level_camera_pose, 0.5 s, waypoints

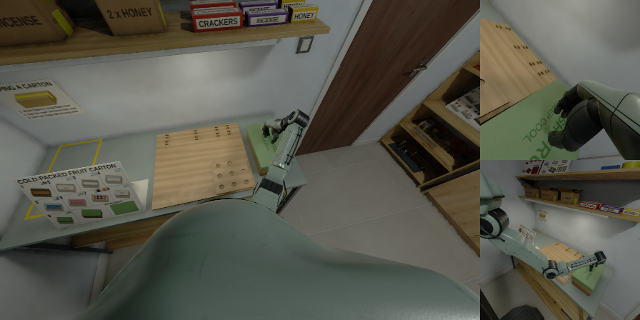R 174 712 612, 0 100 0, -48 0 88, 38, tips 20 27 149, 31 83 150, 8 85 150, -13 48 79. Base. Head -12 57. Camera 869, 0 84 54, 100 0 0
R543678403500600500452500588038t500500500i500500500m500500500r500500500 B500500500 E500500

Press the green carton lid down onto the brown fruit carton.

R543682403500600501452500588020t499509500i500489500m500490500 E499500
